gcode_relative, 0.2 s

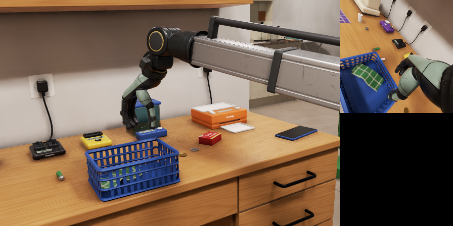R 801 -304 134, -11 4 -99, 94 -31 -12, 61, tips 15 9 125, 21 85 126, 4 85 125, -13 86 122. Camera 454 506 376, 30 -92 -24, -95 -30 -5

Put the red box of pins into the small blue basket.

G91 G1 X-20.0 Y-41.6 Z-0.3 A-0.3 B-0.7 C0.9 S75.6
M100 (thumb) 0.0 -2.4 0.0
M100 (index) 0.0 2.4 0.0
M100 (middle) 0.0 2.4 0.0
M100 (ring) 0.0 2.4 0.0
